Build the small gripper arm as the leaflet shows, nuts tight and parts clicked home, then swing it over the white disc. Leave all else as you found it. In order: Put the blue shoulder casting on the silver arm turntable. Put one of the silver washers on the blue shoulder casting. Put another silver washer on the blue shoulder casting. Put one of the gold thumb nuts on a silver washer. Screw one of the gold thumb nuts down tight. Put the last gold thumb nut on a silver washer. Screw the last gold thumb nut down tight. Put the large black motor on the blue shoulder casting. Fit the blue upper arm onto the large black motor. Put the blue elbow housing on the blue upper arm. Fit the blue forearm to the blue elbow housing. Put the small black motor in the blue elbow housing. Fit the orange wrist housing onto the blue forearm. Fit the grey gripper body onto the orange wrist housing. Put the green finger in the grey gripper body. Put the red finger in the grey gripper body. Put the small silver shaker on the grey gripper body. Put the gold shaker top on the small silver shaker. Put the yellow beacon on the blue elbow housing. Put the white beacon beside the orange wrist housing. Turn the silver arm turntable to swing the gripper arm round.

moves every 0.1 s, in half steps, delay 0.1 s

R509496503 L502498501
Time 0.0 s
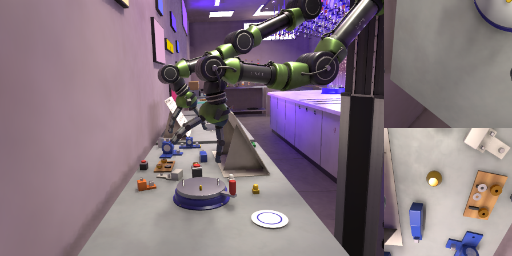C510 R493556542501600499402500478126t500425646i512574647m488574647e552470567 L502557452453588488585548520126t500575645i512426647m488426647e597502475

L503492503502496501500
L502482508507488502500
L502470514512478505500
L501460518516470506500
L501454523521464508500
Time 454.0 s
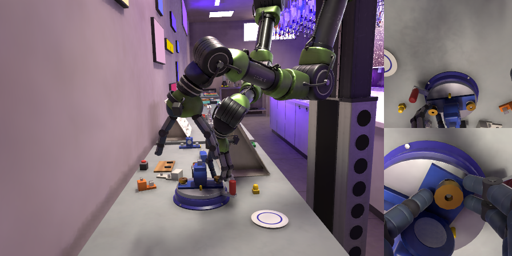C510 R518588480501600501553500415031t500476646i512523647m488523647e566505538 L493549420501600501404500529126t500575645i512426647m488426647e584511457

Rt500505500i500494500m500494500
Rt500501500i500494500m500498500
R503500503500502500500i500494500m500499499
R503500503500516500500t500502499i500498499m500497499
R503500503500532500500t500507498i500497498m500493498
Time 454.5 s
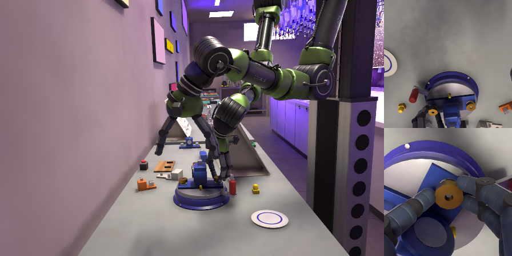C510 R519588480501600501553500415023t500479646i512516648m488520647e566504538 L494549420501600501404500529126t500575645i512426647m488426647e584512457

R501498504500544500500t500511496i500494497m500491497
R501498502500548500500t500513495i500492497m500489496
R502498501500550500500t500512496
R502496501500550500500
R502496501500550500500m500489497
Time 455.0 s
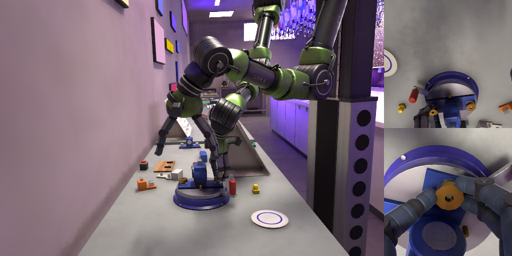C510 R519588480501600500528500404020t500481645i512516646m488519647e563501534 L493549420501600501404500529126t500575645i512426647m488426647e584512457

R501496502499550498500
R501496502499550498500
R501496502500550500500
R502496501500550500500
R501496502500548500500
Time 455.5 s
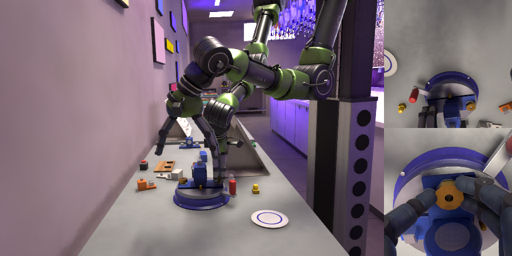C510 R519588480501600500493500400020t500481645i512516646m488519647e558497530 L494549420501600501404500529126t500575645i512426647m488426647e584512457

R501496504500534500500
hold
hold
hold
hold
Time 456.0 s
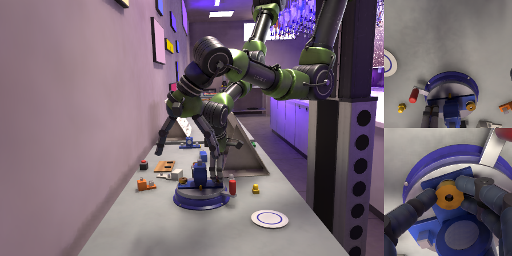C510 R519588480501600500471500404020t500481645i512516646m488519647e556495529 L494549420501600501404500529126t500575645i512426647m488426647e584512457

Rt500508497i500494498m500492497
Rt500503499i500498499m500497499
Rt500499500i500501500m500501500
Rt500498500i500502500m500502500
Rt500497500i500503500m500503500
Rt500496500i500504500m500504500
Rt500497500
hold
Ri500503500
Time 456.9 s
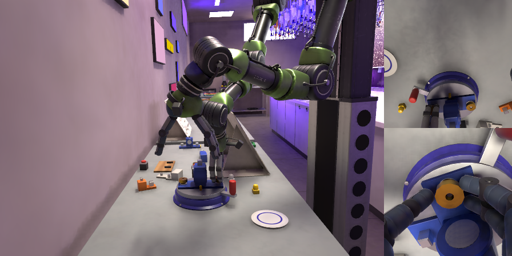C510 R518587480501600500471500404031t500476645i512521647m488525647e556495529 L493549420501600501404500529126t500575645i512426647m488426647e584512457

Rm500500499
R502498501500498500500m500499499
R503498503500484500500
R503498503500470500500
R501500504500458500500
R501498504500452500500
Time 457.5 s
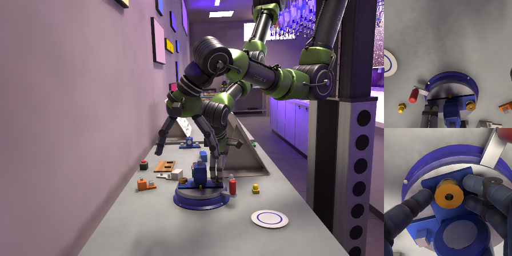C510 R519587480501600500481500402031t500475645i512523647m488524646e557496530 L493549420501600501404500529126t500575645i512426647m488426647e584512457

R501500504500450500500
R501498504500450500500
R501498502500450500500
R501498504500450500500
R501498502498450501500
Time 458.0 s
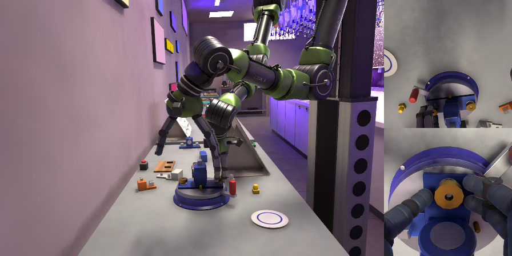C510 R518588480502600501516500401031t500475645i512523647m488524646e561500533 L494549420501600501404500529126t500575645i512426647m488426647e584512457

R501498504498450501500
R501498504499450502500
R501498504501454502500
R503496503501466502500
R503498503
